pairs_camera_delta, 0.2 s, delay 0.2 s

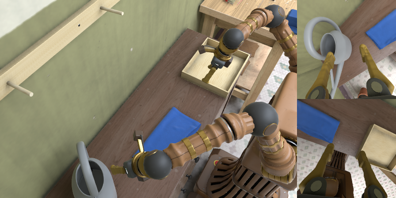R 255 -109 1147, -23 51 83, 42 -72 56, 67. L -69 207 869, -44 21 87, 82 -29 49, 70. Camera 1106, 2 -60 -80

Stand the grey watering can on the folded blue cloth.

R: position x=+1 y=-3 z=+0 rotation rx=-0.2 ry=+0.4 rz=-0.3 grip=+4 | L: position x=-74 y=+10 z=-60 rotation rx=+2.6 ry=-1.8 rz=+14.5
